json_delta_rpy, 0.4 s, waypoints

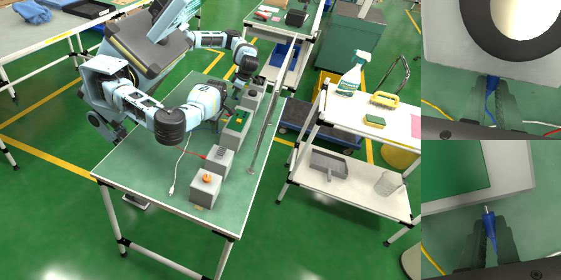R 452 -66 57, 10 0 -99, 0 -100 0, 13. L 445 234 60, -20 -1 -98, 0 -100 1, 13. Base. Camera 688 -912 816, -21 70 -69, 92 37 10

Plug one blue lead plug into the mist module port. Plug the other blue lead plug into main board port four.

{"right": {"position": {"x": 0.6, "y": -2.0, "z": 0.2}, "rotation": {"roll": -0.4, "pitch": 0.1, "yaw": -0.4}, "grip": 0.00}, "left": {"position": {"x": 2.0, "y": 1.1, "z": -0.5}, "rotation": {"roll": 0.4, "pitch": 0.1, "yaw": 0.4}, "grip": 0.00}, "base": {"forward": -0.7, "left": 0.0, "turn_left": 0.0}}
